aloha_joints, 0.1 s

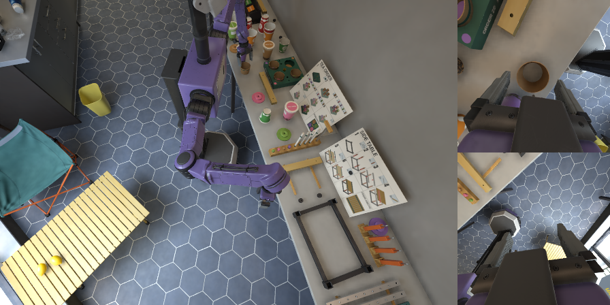R joints 169 81 33 82 -23 -149 58, 411 -573 432, 0 0 -100, 0 -100 0, 94. L joints 170 46 -65 127 28 -17 -137, 215 488 98, 19 -18 -97, -71 -70 0, 94. Torso joints 834. Base. Camera 306 -788 1264, -7 40 -91, 99 17 0
[2.960, 0.805, -1.141, 2.215, 0.487, -0.294, -2.390, 1.00, 2.948, 1.406, 0.583, 1.437, -0.394, -2.595, 1.015, 1.00, 0.834, 0.000, 0.000, 0.000]

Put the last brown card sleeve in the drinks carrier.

[2.951, 0.869, -1.138, 2.185, 0.469, -0.257, -2.411, 1.00, 2.948, 1.405, 0.583, 1.438, -0.393, -2.595, 1.016, 1.00, 0.834, 0.000, 0.000, 0.000]
